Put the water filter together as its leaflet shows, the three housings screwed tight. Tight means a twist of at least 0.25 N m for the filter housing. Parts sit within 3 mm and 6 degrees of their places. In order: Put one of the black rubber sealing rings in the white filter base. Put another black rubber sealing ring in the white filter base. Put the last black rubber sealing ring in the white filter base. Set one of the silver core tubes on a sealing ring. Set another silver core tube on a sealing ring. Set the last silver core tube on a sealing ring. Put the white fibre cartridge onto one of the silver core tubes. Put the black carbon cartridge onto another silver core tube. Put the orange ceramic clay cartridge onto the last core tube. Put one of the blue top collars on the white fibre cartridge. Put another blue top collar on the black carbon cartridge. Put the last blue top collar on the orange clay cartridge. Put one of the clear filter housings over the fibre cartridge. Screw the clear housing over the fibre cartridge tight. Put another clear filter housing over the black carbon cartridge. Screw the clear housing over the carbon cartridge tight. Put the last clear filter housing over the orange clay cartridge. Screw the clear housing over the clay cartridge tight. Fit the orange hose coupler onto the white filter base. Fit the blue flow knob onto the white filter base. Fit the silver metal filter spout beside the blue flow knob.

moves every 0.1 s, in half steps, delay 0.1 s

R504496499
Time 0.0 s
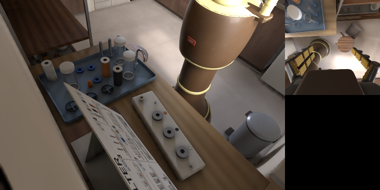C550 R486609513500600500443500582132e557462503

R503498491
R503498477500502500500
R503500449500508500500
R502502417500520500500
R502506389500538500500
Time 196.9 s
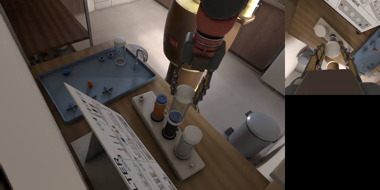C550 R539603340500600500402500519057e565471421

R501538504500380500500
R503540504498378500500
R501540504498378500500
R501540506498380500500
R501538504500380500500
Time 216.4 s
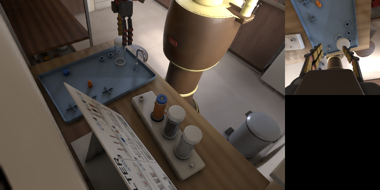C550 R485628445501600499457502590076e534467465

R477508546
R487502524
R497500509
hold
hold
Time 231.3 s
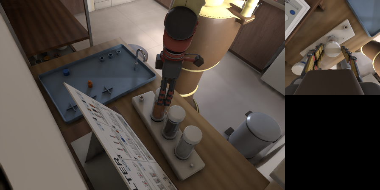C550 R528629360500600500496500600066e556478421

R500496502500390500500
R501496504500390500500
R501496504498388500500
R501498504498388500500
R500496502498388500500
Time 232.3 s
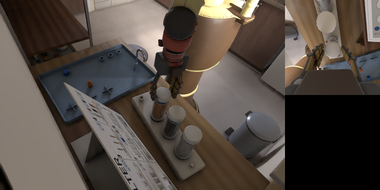C550 R528629360501600499409501458066e555478421

R500496502498390500500
R501498504498390500500
R500496502498388502500
R500496502498388502500
R500496502498388500500
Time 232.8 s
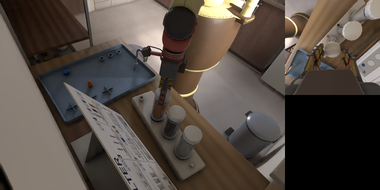C550 R528629360501600499484500401066e555478422

R501496504500390500500
R501496504500390500500
R502496502498396500478
R500496502498432500500
R501496504500472500500
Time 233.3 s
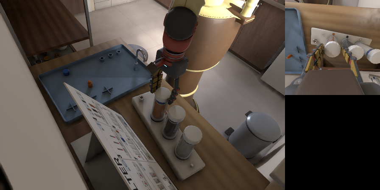C550 R528629360501600500572499431066e556478421

hold
hold
hold
hold
hold
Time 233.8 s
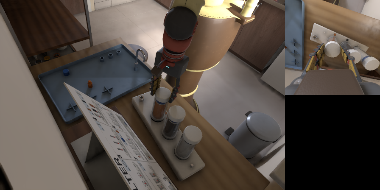C550 R528629360501600500580500440058e556478421

hold
hold
R500498502500544500500
R500498502500588500500
R500498502500610500500
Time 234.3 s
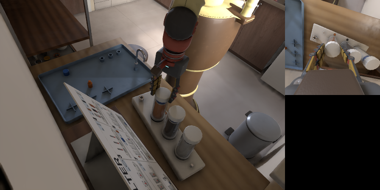C550 R528629360501600500574499433057e556478421

R500498502500610500500
R500498502500612500500
R500498502502612500500
R500498502502612500500
R500498502502610498500
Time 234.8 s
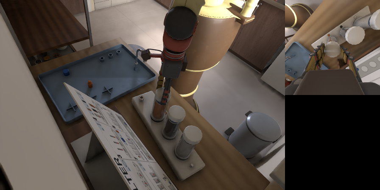C550 R528629360500600499486499401057e556478422

R500498502502610498500
R500498502502612498500
R500498502502612498500
R500498502502612498500
R500498502502612498500
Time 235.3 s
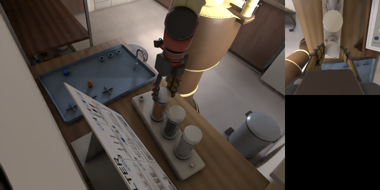C550 R528629360499600499410499456057e556478422

R500498502501612496500
R500498502499612496500
R500498502499612496500
R500498502499612496500
R500498502499612496500
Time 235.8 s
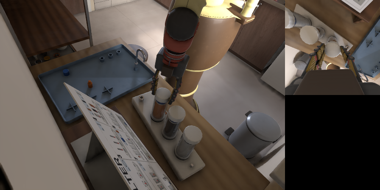C550 R528629360499600500414499551057e556478421

R500498502498612498500
R500498502498610498500
R500498502498610500500
R500498502498612500500
R500498502500612500500
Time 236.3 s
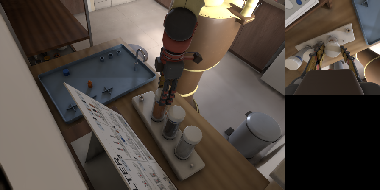C550 R528629360501600500494500600057e555478421

R500498502500612500500
R500498502500610500500
R500498502500610500500
R500498502502612500500
R500498502502612500500
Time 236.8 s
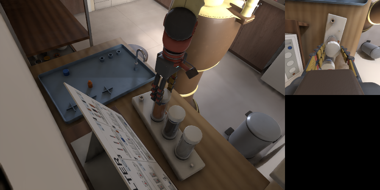C550 R528629360501600499579500561057e555478421

R500498502502610500500
R500498502502604498515
R500498502500568498509
R500498502500528498500
hold
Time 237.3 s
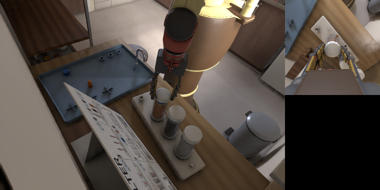C550 R528629360500600499598500478057e555478421

R501496504
hold
R503494504500492500500
R503496504500452500500
R501498504498410500500
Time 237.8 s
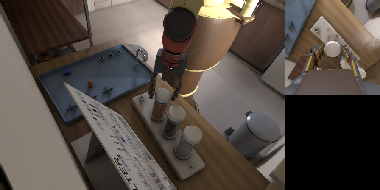C550 R528629360501600500597499477066e555478421

R501498504498386500500
R501496504498382500500
R500496502498380500500
R500496502498388500479
R501496504500428500500
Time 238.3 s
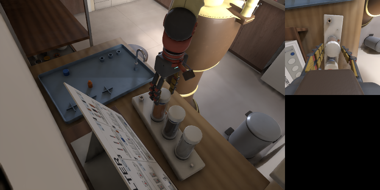C550 R528629360501600499577500564066e555478421

R501496504500470500500
hold
hold
hold
hold
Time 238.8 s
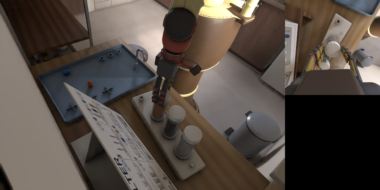C550 R528630360501600500552500585060e555478421

hold
hold
hold
R500496502500508500500
R500498502500548500500
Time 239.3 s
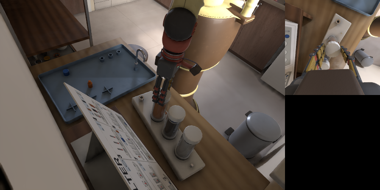C550 R528629360501600500552500585057e555478421

R500498502500590500500
R500498502502614500500
R500498502502616500500
R500498502502602500500
R500498502502582500500
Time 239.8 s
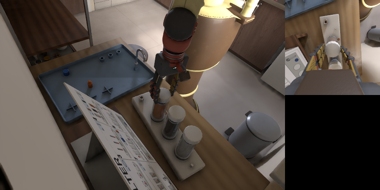C550 R528630360501600499596500529057e555478421

R500496502502548500500
R500496502500524500500
hold
hold
R500496502500506500514
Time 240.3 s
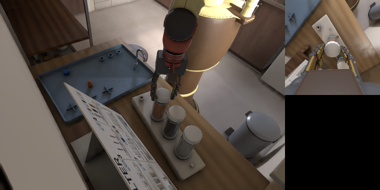C550 R528630360501600500600499494057e555478421

R500496502500506500509
hold
hold
hold
hold
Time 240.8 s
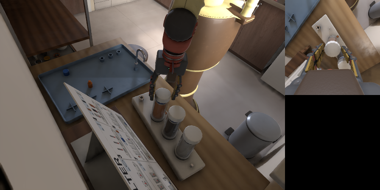C550 R528630360501600500600499491066e555478421

hold
R501484506
R499468506
R492450513
R482442527500496500500
R466450545502484500500
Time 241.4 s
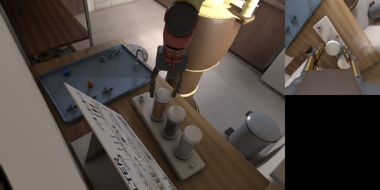C550 R527625361500600500600500491066e556475424

R451468564504470499470
R440492572506452499500
R434510573508436501500
R432526571509426503500
R429536567509420505500
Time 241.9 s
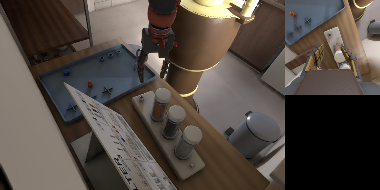C550 R515619375500600503597499523066e551470432

R427542565507418507500
R425544564507418509500
R420548560505418509500
R417552555506416511500
R414554549504416512500
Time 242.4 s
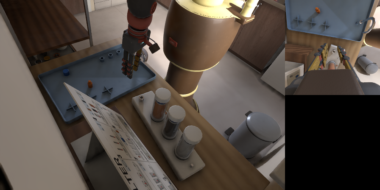C550 R496630391492599507559499581036e541476434

R414552545502418512500
R411554544500418512500
R411552540500418512500
R410552536498424510500
R411550529498434510500
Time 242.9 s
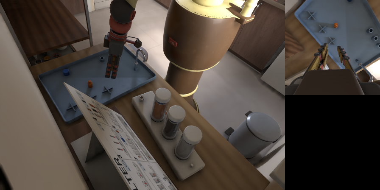C550 R473644402481598498491500600036e526485437

R417548525497450509500
R424540519499466506500
R444530514499482504500
R463518510
R483506507
